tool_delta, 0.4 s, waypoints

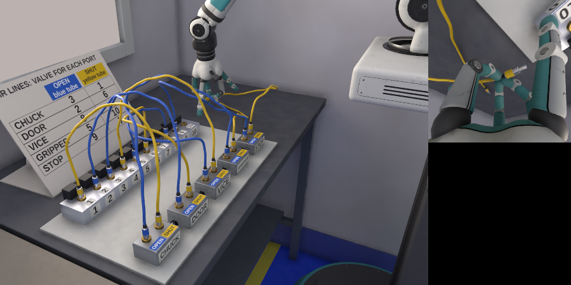R -14 489 1224, 9 99 11, -78 0 63, 3, tips 0 -8 133, 96 -31 142, 5 8 133, -7 8 133, -99 -32 141. Base. Camera 1442, 0 47 88, 100 1 0

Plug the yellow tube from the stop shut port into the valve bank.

R547490514496489479497t500508493i500500500m496494494r506493494l499500500 B500500500
